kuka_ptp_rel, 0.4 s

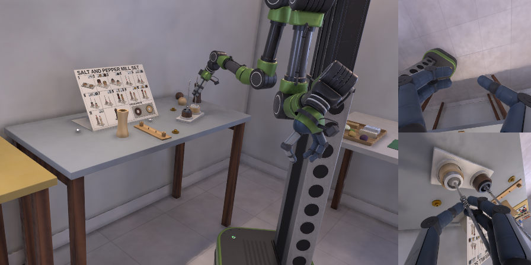R joints 52 0 104 7 -71 -136, 423 -510 134, 44 34 -83, -13 94 31, 1, tips 0 -9 145, 12 13 147, -12 5 145. L joints 94 -7 131 36 -101 130, 120 552 233, 0 0 -100, 87 50 0, 42, tips 0 30 129, 12 -29 131, -12 -29 131. Torso joints 732. Base. Camera 418 1408 605, -2 -94 -35, -100 -1 9

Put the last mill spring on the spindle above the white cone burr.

R: PTP_REL {A1 0.03, A2 0.09, A3 -5.23, A4 0.31, A5 5.09, A6 -0.74}
R: GRIP(0.0)
L: GRIP(41.7)
